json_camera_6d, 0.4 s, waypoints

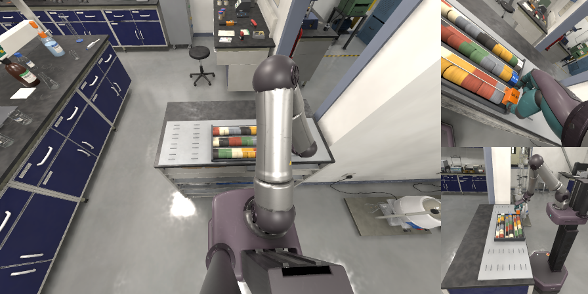R 317 12 812, -1 51 86, -1 -86 51, 17, tips 15 25 124, 15 69 125, 6 45 62, -10 43 56, -22 42 51. Base. Camera 798, 0 -51 -86
{"arm": {"position": [0.317, 0.012, 0.812], "rotation": [-1.000, 0.005, -0.009, -0.009, -0.859, 0.511], "gripper": 0.017, "thumb": [0.015, 0.025, 0.124], "index": [0.015, 0.069, 0.125], "middle": [0.006, 0.045, 0.062], "ring": [-0.010, 0.043, 0.056], "little": [-0.022, 0.042, 0.051]}, "base": [0.000, 0.000, 0.000]}

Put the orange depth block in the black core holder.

{"arm": {"position": [0.322, 0.014, 0.816], "rotation": [-1.000, 0.021, -0.012, -0.024, -0.860, 0.510], "gripper": 0.002, "thumb": [0.017, 0.054, 0.114], "index": [0.019, 0.040, 0.115], "middle": [0.007, 0.044, 0.063], "ring": [-0.010, 0.043, 0.056], "little": [-0.021, 0.041, 0.051]}, "base": [0.000, 0.000, 0.000]}
